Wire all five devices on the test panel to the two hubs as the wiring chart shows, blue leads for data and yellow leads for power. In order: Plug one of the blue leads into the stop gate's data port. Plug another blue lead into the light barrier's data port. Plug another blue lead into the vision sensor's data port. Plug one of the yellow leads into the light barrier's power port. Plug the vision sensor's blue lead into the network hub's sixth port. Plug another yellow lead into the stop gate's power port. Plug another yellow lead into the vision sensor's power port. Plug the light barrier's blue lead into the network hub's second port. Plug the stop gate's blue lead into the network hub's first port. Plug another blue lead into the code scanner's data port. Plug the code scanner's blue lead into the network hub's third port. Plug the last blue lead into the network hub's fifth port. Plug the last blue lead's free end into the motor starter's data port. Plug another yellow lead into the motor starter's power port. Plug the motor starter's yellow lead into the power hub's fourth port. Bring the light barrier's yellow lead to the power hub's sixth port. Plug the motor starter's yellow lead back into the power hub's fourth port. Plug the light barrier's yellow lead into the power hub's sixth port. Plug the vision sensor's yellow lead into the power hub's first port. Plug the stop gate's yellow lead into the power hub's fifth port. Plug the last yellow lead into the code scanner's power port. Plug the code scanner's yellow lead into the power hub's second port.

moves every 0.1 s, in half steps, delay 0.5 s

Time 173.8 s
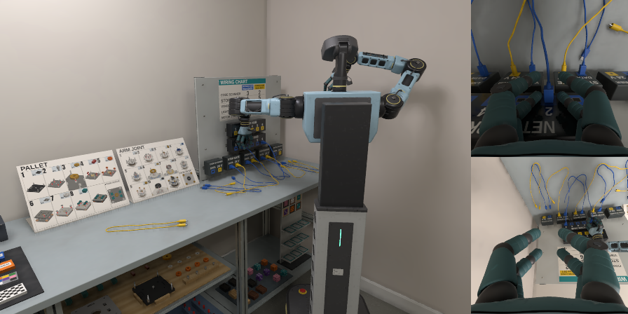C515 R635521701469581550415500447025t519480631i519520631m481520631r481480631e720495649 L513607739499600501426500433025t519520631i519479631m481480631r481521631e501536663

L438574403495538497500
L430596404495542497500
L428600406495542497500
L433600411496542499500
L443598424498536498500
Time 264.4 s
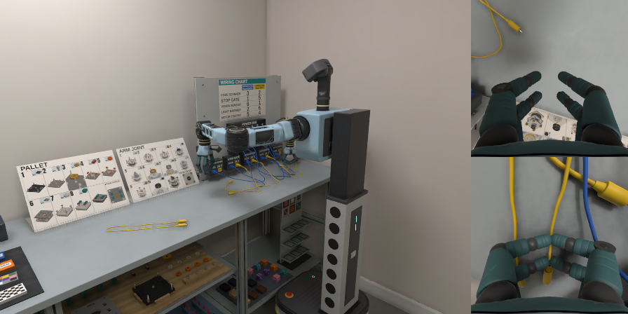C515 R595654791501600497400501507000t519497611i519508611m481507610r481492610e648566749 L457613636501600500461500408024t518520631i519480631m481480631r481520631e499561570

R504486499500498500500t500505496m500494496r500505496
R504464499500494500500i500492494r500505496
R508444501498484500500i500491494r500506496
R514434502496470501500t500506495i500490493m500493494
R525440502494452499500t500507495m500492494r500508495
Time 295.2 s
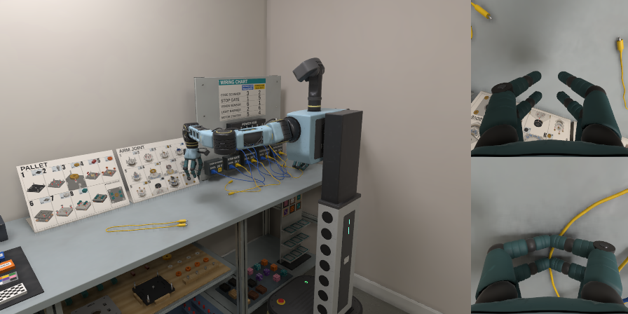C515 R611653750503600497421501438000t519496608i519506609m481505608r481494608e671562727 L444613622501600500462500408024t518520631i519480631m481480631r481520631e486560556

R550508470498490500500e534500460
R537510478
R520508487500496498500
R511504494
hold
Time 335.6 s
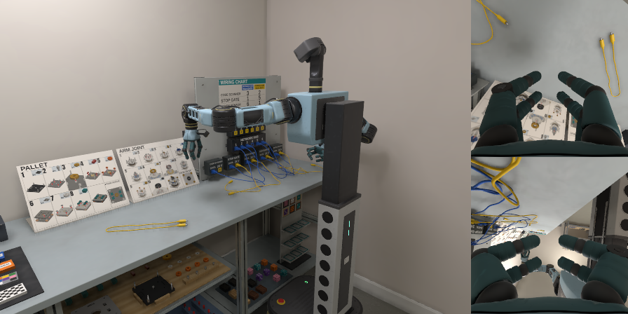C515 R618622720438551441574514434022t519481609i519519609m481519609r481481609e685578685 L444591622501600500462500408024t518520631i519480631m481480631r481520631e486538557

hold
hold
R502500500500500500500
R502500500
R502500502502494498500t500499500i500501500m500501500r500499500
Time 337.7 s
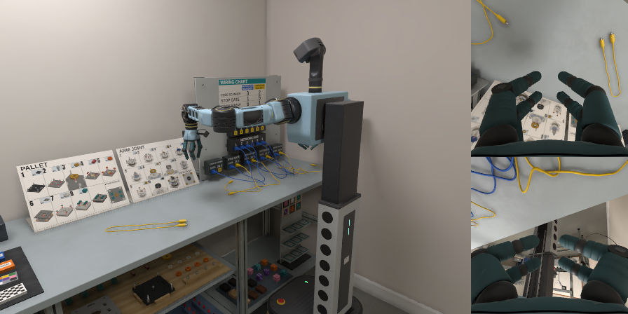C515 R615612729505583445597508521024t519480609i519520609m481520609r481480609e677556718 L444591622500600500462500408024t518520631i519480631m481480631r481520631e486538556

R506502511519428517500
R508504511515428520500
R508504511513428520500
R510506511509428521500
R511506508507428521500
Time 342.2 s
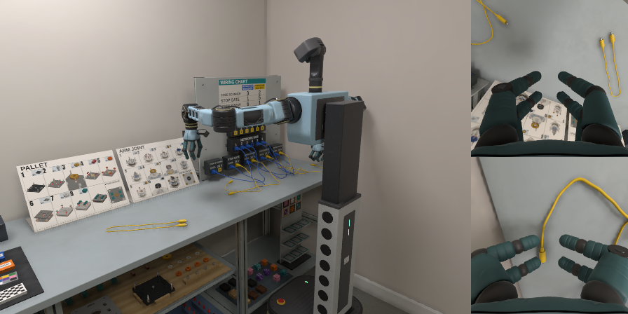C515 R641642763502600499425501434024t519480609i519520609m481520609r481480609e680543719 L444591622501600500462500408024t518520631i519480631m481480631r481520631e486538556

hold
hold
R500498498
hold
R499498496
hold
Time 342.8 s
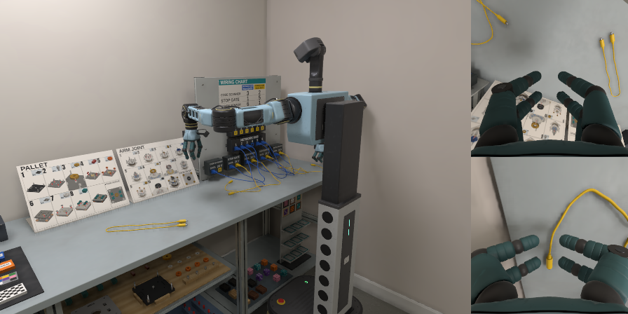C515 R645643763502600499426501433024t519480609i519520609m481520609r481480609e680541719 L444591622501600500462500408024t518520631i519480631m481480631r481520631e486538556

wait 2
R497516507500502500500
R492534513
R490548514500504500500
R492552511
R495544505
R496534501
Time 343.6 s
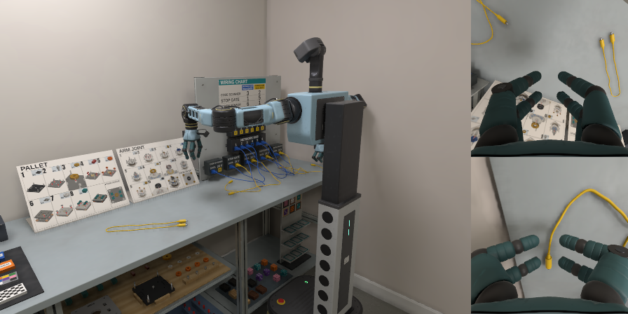C515 R644643763502600499426501433024t519480609i519520609m481520609r481480609e680542719 L444591622501600500462500408024t518520631i519480631m481480631r481520631e486538556

hold
R500508498
hold
hold
hold
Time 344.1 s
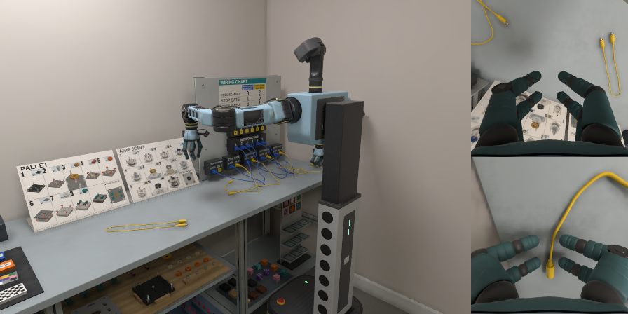C515 R643652765502600498424500434024t519480609i519520609m481520609r481480609e678553718 L444591622501600500462500408024t518520631i519480631m481480631r481520631e486538556

Rt500505501i500495500m500496501r500505501
hold
Rt500505500i500495500m500496501
Rt500506499i500495500m500495500r500505500
Rt500505499i500495500m500495500r500505500
Rt500505500i500495500m500495500r500505500
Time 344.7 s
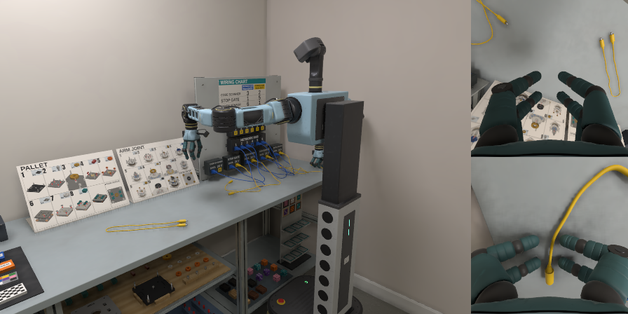C515 R642654765502600499424501434024t519480609i519520609m481520609r481480609e678555718 L444591622501600500462500408024t518520631i519480631m481480631r481520631e486538556

Rt500505501i500495500m500496501r500504501
Rt500505500i500495500m500496501r500504501
Rt500505500i500495500m500496501r500504501
Rt500506499i500494499m500495500r500505500
Rt500501499i500499499m500495500r500501500
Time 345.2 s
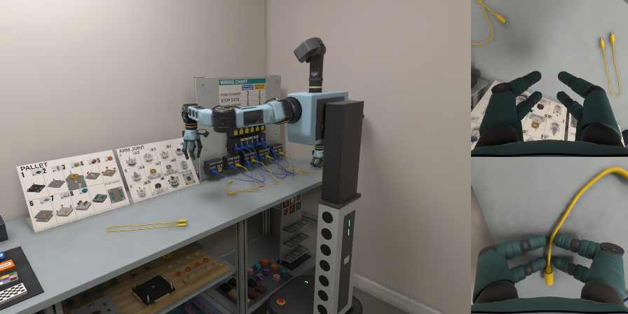C515 R643654765502600499424501434007t519489609i519512609m481512608r481488608e678555718 L444591622501600500462500408024t518520631i519480631m481480631r481520631e486538556

Rt500503497i500496497m500497498r500503498
Rt500506494i500491493m500493494r500508494
R502502500t500509493i500487490m500489491r500512491
Rt500509493i500487490m500488491r500512491
hold
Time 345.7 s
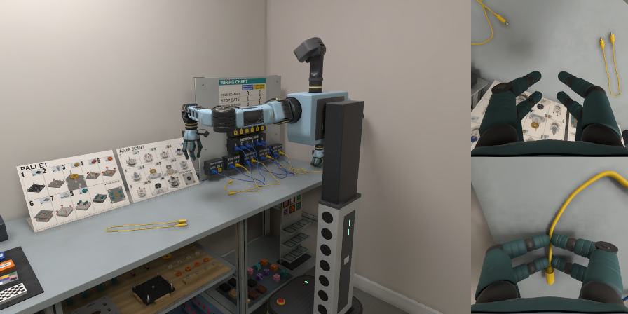C515 R642654765502600499424501434000t519493611i519509611m481509610r481492610e678555718 L444591622501600500462500408024t518520631i519480631m481480631r481520631e486538556

hold
Rt500507495i500490493m500492494r500509494
Rt500505497i500493496m500494497r500506497
hold
Ri500492495m500494496r500507496
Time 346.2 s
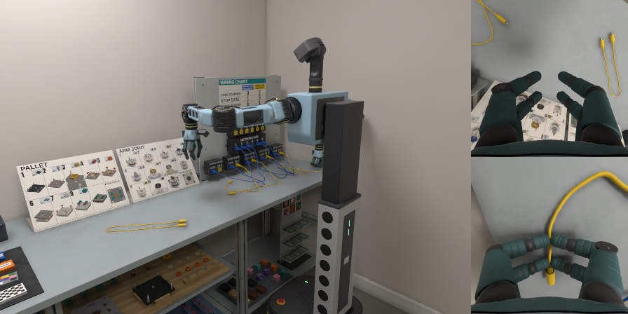C515 R642654765502600499424501434000t519494610i519508610m481508609r481492609e678555718 L444591622501600500462500408024t518520631i519480631m481480631r481520631e486538556

Rt500506496i500491494m500492495r500508495
R502496498t500507494i500490492m500491493r500509493
R500478498t500508494i500489491m500490492r500510492
R496456499498500498500i500490492m500491493r500509493
R486428498495502497500t500505497i500493496m500494496r500506496
R471410498495506497500i500492495
R447398498491510493500t500506496i500491494m500492495r500508495
R420392496489512492500t500507495i500490493m500491494r500509494
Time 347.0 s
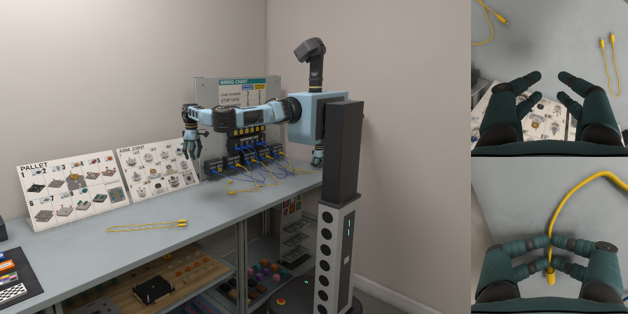C515 R642654765502600499424501434000t519493610i519509610m481508609r481492609e678555718 L444591622501600500462500408024t518520631i519480631m481480631r481520631e486538556

R395394490489512492500t500508494i500489492m500490493r500510493
R381398480493512495500i500488491m500489492r500511492
R373402467498508498500t500509493i500487490m500488491r500512491
R368402458503506504500
R367404450507504507500
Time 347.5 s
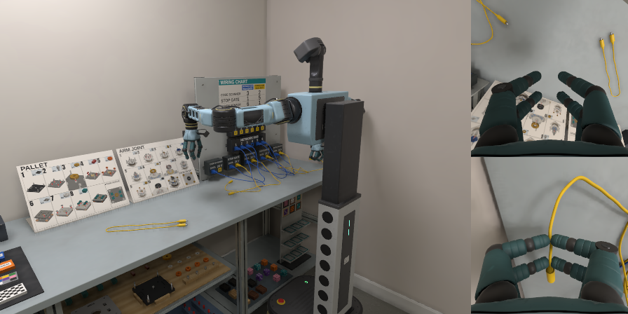C515 R638640765505600496423501437000t519493610i519509610m481508609r481492609e679548719 L444591622500600500462500408024t518520631i519480631m481480631r481520631e486538556

R368408448509502509500
R366416444509500509500
R364420445509498509500e404532531
R363422443509496507500e399504538
R367420440507492507500e397474543
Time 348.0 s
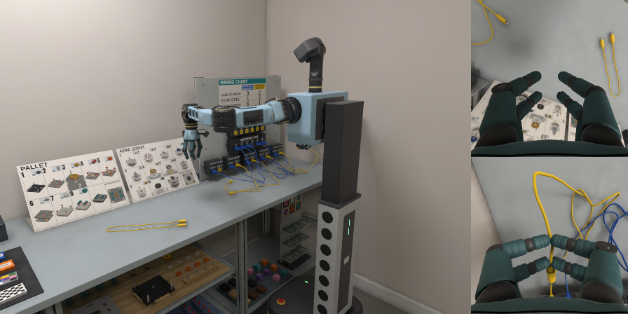C515 R614619761507599492418501442000t519494610i519508610m481508609r481492609e671556722 L444591622501600500462500408024t518520631i519480631m481480631r481520631e486538556

R375420439505490505500e399452542
R381424442503488506500e399438538
R389432449503488504500r500511491e398434530
R394444458500488502500e400440520
R405462473500490502500e406462507
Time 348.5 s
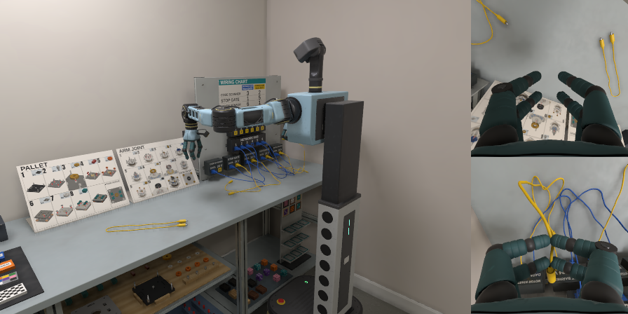C515 R586601750502600499418501442000t519494610i519508610m481508609r481493609e655563728 L444591622500600500462500408024t518520631i519480631m481480631r481520631e486538556

R415482487500492502500e413480498
R432500505500494502500e432494493
R451512512e452496493
R474514512e471502495
Rt500507494e489500498
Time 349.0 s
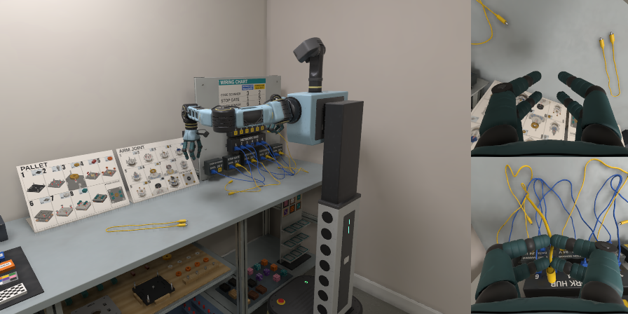C515 R560587740500600502423502436000t519494610i519508610m481508609r481493609e634551736 L444591622501600500462500408024t518520631i519480631m481480631r481520631e486538556

hold
R502500502t500505496i500492494m500492494r500508494
Rt500504498i500494496m500494496r500506496
hold
Ri500494496
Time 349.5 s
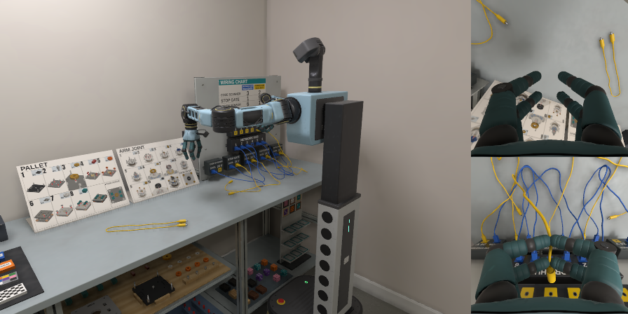C515 R546586740500600502426502433000t519495609i519507609m481508609r481493609e620548735 L443591622501600500462500408024t518520631i519480631m481480631r481520631e486538556

Rt500504497r500506496
R502500502500500502500
R495504507505504507500
R488508514510508511500
R479510524512510512500
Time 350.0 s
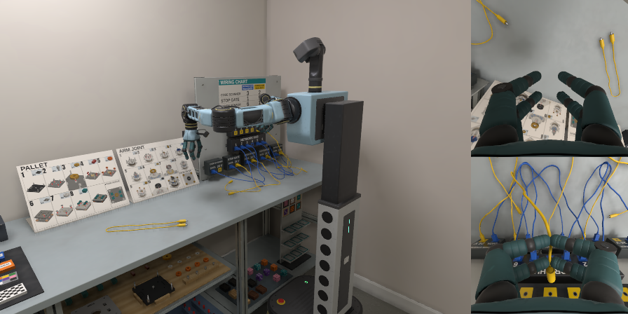C515 R546586740500600502426501433000t519494609i519508610m481508610r481492609e620548735 L444591622501600500462500408024t518520631i519480631m481480631r481520631e486538556

R476508528512510510500
R476504526509508509500
R481502521i500493495m500492495r500507495
Rt500505496i500492494
Rt500504497i500494496m500494496r500506496
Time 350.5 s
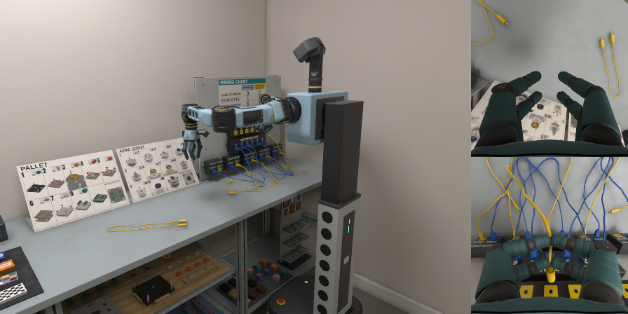C515 R544587742496600505424501435000t519494609i519508610m481508610r481492610e620549735 L444591622501600500462500408024t518520631i519480631m481480631r481520631e486538556

hold
hold
hold
hold
hold
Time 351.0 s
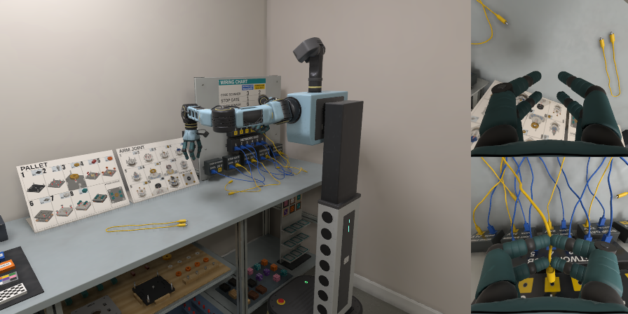C515 R539588746492599510421500438000t519495609i519508610m481508610r481492610e618549735 L444591622501600500462500408024t518520631i519480631m481480631r481520631e486538556

R504500501
hold
hold
R504498499
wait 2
Ri500493495m500493495r500507495
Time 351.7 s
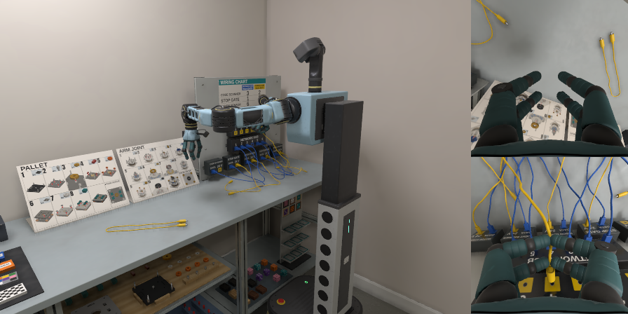C515 R539588746492599511421500438000t519494609i519508610m481508610r481492610e618549735 L444591622501600500462500408024t518520631i519480631m481480631r481520631e486538556

R500496500t500505497
R498494500
R494496503
R493496507
R493498509
R496498511
R494500511t500505496i500492494m500492494r500508494
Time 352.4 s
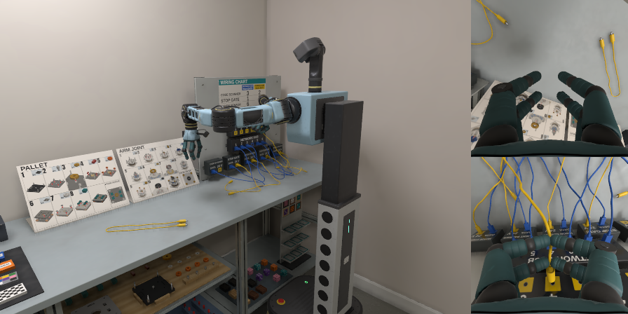C515 R539588747492599511421500438000t519495609i519508610m481508610r481492610e618549735 L444591622501600500462500408024t518520631i519480631m481480631r481520631e486538556

R492500513t500506495i500491493m500490493r500509493
R490500514t500507495i500489492m500489492r500511492
R488500516t500508494i500488491m500488491r500512491
R486502516t500508493i500487489m500487489r500513489
R486502516t500509492i500486488m500486488r500514488
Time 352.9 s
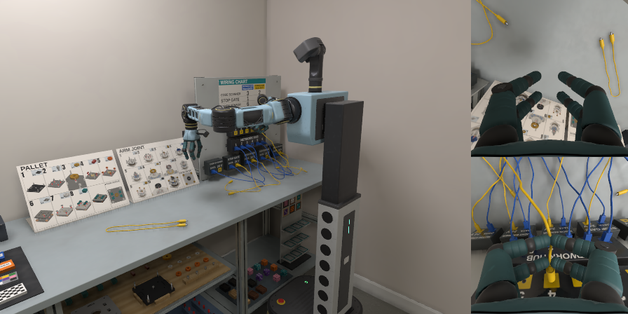C515 R538588748492599511421500438000t519495610i519508610m481508610r481492610e616548734 L444591622501600500462500408024t518520631i519480631m481480631r481520631e486538556

R500500502
hold
hold
hold
hold
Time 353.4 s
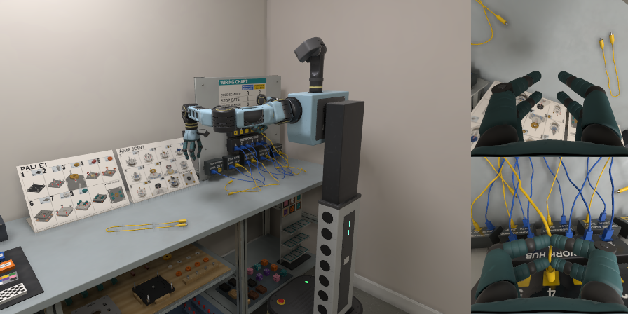C515 R536588749492599511421500438000t519495609i519507609m481508609r481492609e614548734 L444591621501600500462500408024t518520631i519480631m481480631r481520631e486538557

hold
R502500502500500500500
hold
hold
hold
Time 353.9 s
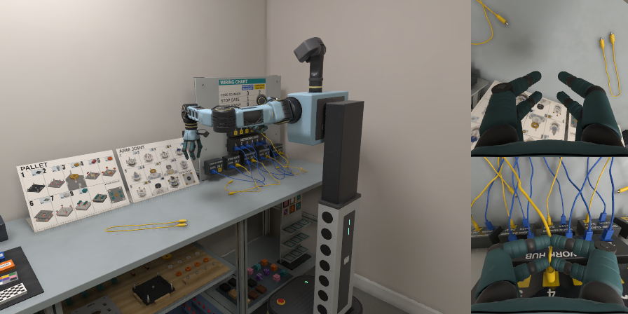C515 R537588749492599511421500438000t519495609i519507609m481508609r481492609e615548734 L444591622501600500462500408024t518520631i519480631m481480631r481520631e486538557

hold
R500498502t500507494i500488490m500487490r500512490
R499498504t500501497i500495494m500494494r500505494
Rt500492500i500505499m500504499r500495499
Rt500489501i500510500m500508500r500491500
Rt500489501i500510501m500509501r500491501
R502498502t500494501
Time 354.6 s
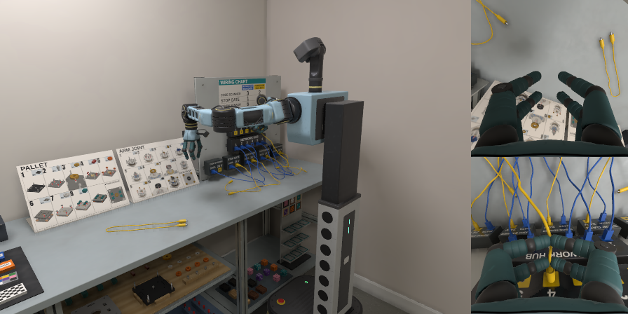C515 R537588749492599511421500438000t519495609i519507609m481508609r481492609e615549734 L444591622501600500462500408024t518520631i519480631m481480631r481520631e486538556

Rt500498500i500503500m500503500r500498500
hold
Rt500501500
R504498499i500499500
R506490497
R513474492
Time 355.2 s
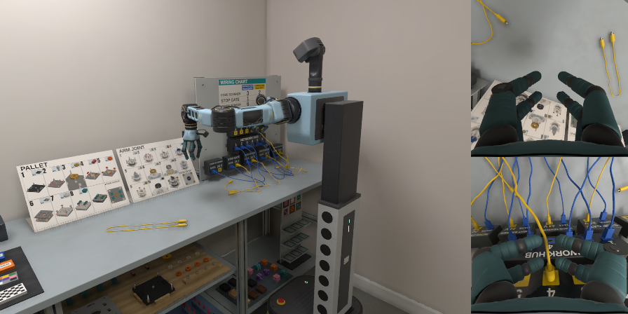C515 R536588750492599511421500438017t519483609i519516609m481516609r481483609e615548734 L443591622501600500462500408024t518520631i519480631m481480631r481520631e486538556

R526454486498500500500
R543436479498498498500
R569432477498494498500
R602438478497492496500e582472517
R629460484495490495500e610474515
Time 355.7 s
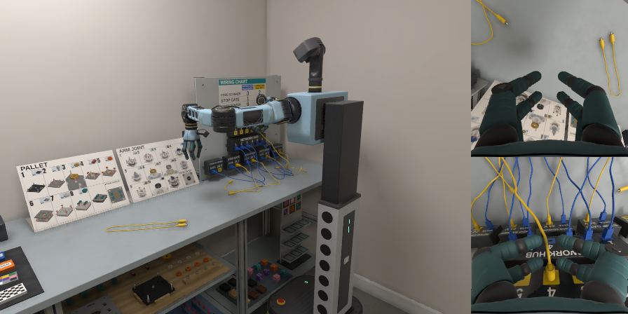C515 R536587749492599511421500438017t519483609i519517609m481517609r481483609e615548734 L444591622501600500462500408024t518520631i519480631m481480631r481520631e486538556

R649488493493488493500e629484506
R654520502491486493500e641494494
R651546510491486493500
R644570516493486493500
R635588519493488491500
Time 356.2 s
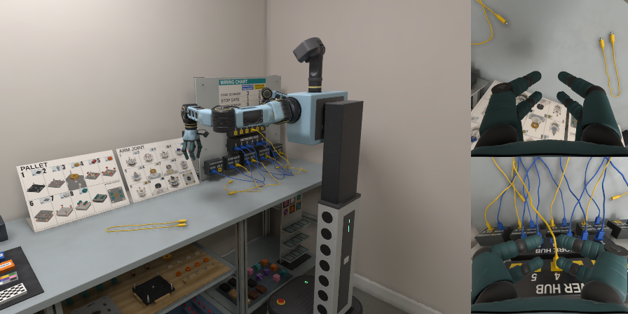C515 R546576746492599510423500436017t519483609i519516609m481517609r481483609e623545736 L443591622501600500462500408024t518520631i519480631m481480631r481520631e486538556

R625602521493488491500
R613612523495488493500
R605618522495488495500
R599624513497488494500
R595628497497488494500
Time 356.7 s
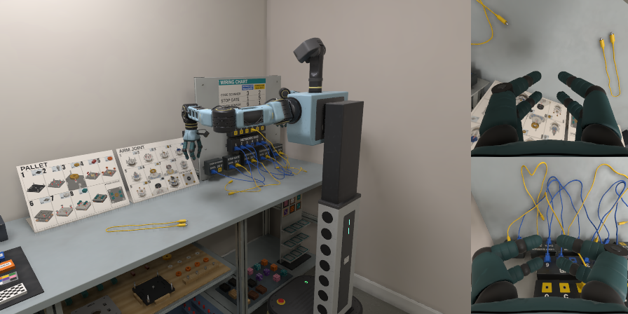C515 R576580746494600506429500430017t519483609i519516609m481517609r481483609e653543735 L444591622501600500462500408024t518520631i519480631m481480631r481520631e486539556

R586630478497486492500
R571626464495486493500
R556614455497486494500
R543602455497488494500
R534590462497490496500
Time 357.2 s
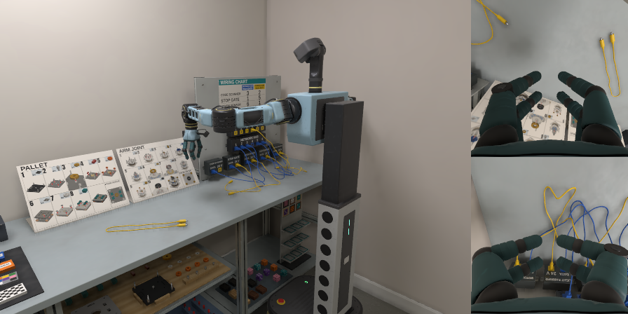C515 R600604751498600501435500424017t519483609i519516609m481517609r481483609e672542726 L444591622501600500462500408024t518520631i519480631m481480631r481520631e486539556

R525578476
R516564487500496498500
R511548492
hold
hold
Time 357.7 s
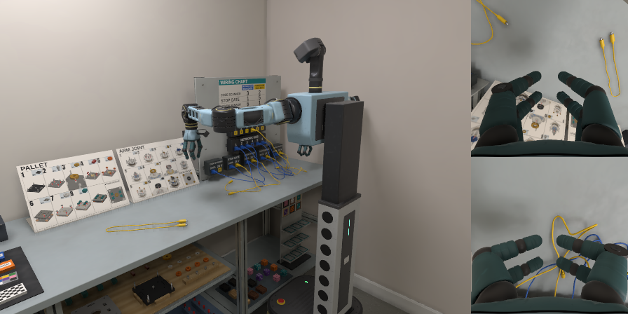C515 R614629744503600498443500418017t519483609i519516609m481517609r481483609e676543722 L444591622501600500462500408024t518520631i519480631m481480631r481520631e486539556

hold
R502500500
hold
R500502500t500496500i500504500m500503500r500497500
R489514506
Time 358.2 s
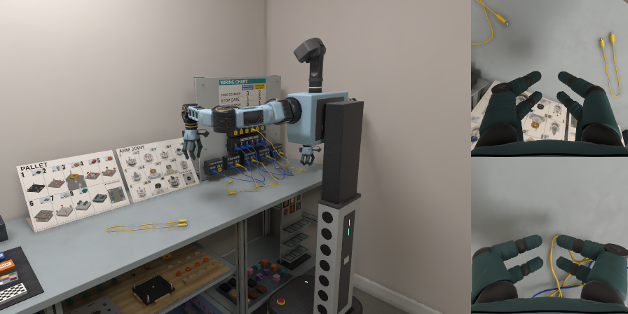C515 R617643741505600498446501416017t519483609i519516609m481517609r481483609e675547723 L444591622501600500462500408024t518520631i519480631m481480631r481520631e486539556

R476528512
R470542515500500502500
R472550515
R483546509
R493538505
hold
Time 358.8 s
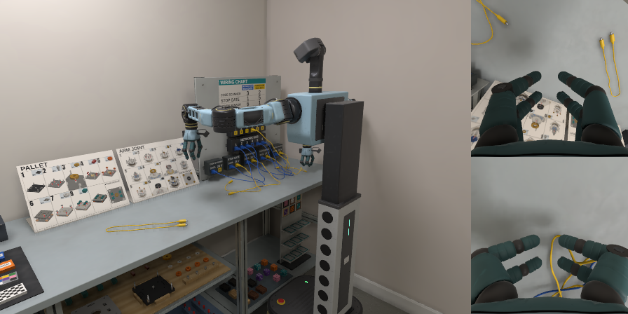C515 R616644742505600498446501416023t519480609i519519609m481520609r481481609e674548723 L444591622501600500462500408024t518520631i519480631m481480631r481520631e486539556

R502510500
hold
hold
hold
hold
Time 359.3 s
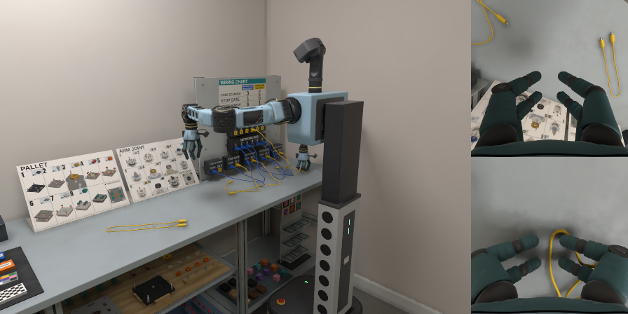C515 R612653744504600497446500416024t519479609i519520609m481520609r481480609e668555725 L444591622501600500462500408024t518520631i519480631m481480631r481520631e486539556

Rt500505499i500495500m500495500r500505500
hold
Rt500505500i500495500
Rt500505500i500495500m500496500r500504500
Rt500505501i500495501m500496501r500504501
Rt500505500i500495500m500496501r500504501
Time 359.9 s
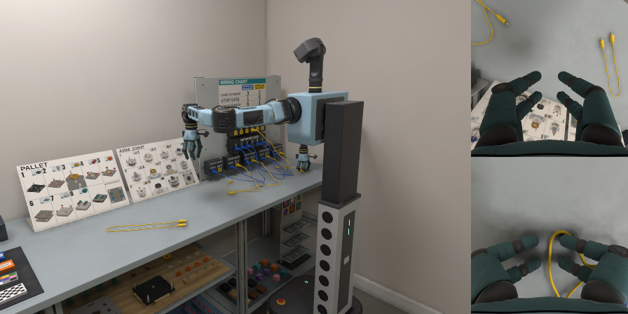C515 R612654744504600498446500416024t519479609i519520609m481520609r481480609e668556725 L444591622501600500462500408024t518520631i519480631m481480631r481520631e486539556

Rt500505500i500495500m500496501r500504501
Rt500505500i500495500m500495500r500505500
Rt500505500i500495500m500495500r500505500
Rt500505500i500495500m500495500r500505500
Rt500505500i500495500m500495500r500505500
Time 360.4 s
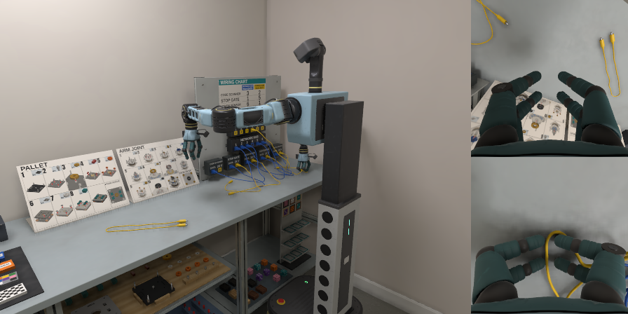C515 R612654744504600498446500416009t519487609i519513609m481513608r481487608e668556725 L444591622501600500462500408024t518520631i519480631m481480631r481520631e486539556

Rt500506499i500494499m500500499r500500499
Rm500500499r500500499
Rt500503497i500496497m500496498r500504498
Rt500505495i500492493m500492495r500508495
Rt500508493i500488490m500488492r500512492
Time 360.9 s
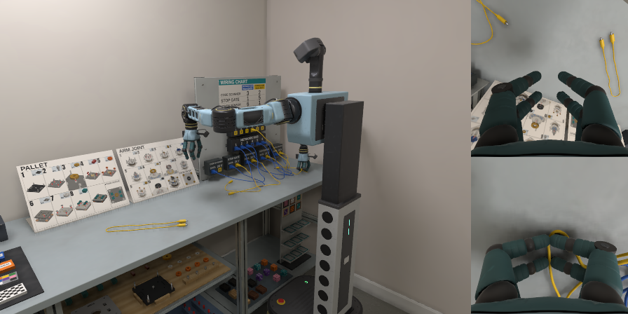C515 R612654744504600498446500416000t519494610i519507610m481509610r481491610e668556725 L444591622501600500462500408024t518520631i519480631m481480631r481520631e486539556

Rt500509492i500487489m500487490r500513490
R502500500r500512491
Rm500488491
hold
hold
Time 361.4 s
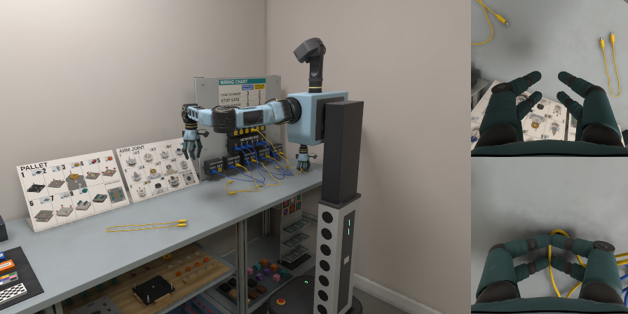C515 R612654744504600498446500416000t519495611i519507611m481508610r481492610e668556725 L444591622501600500462500408024t518520631i519480631m481480631r481520631e486539556

R515486492
R530472485
R551462476
R566462469
R579470463
R587482460
R589496460
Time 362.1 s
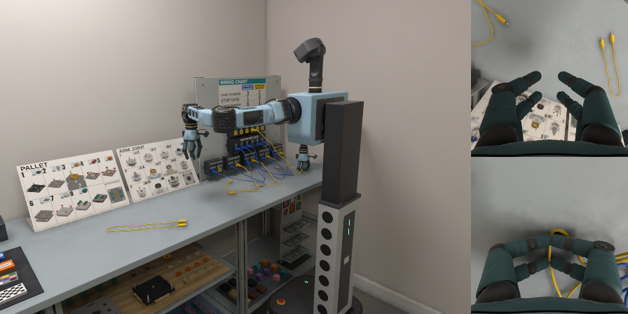C515 R613653744504600498446500416000t519496610i519506610m481508609r481492609e670554725 L444591622501600500462500408024t518520631i519480631m481480631r481520631e486539556

R587510462
R578520465
R564526470
R547528476
R532528483
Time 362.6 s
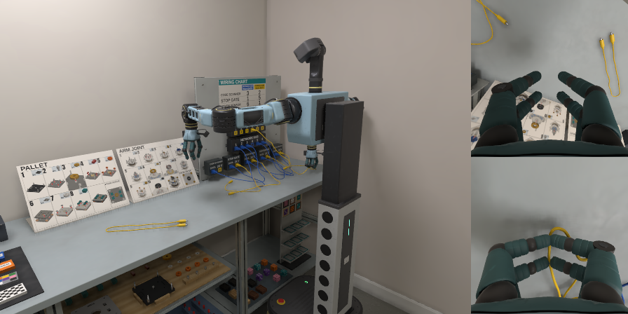C515 R625647738504600498446501416000t519496610i519506610m481508609r481492609e678544720 L444591622501600500462500408024t518520631i519480631m481480631r481520631e486539556

R517520489
hold
hold
hold
hold
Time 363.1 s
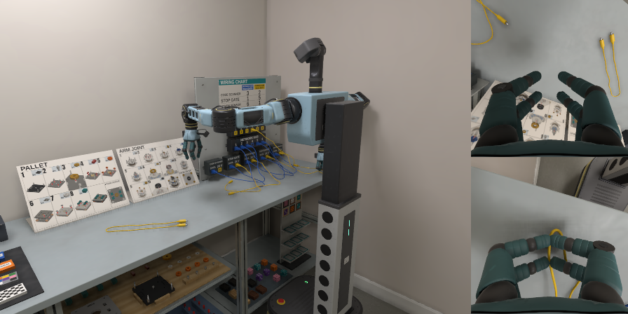C515 R640650731504600498446500416000t519496610i519506610m481508609r481492609e683538716 L444591622501600500462500408024t518520631i519480631m481480631r481520631e486539556

hold
hold
hold
hold
R500500498t500506494i500489491m500490492r500510492
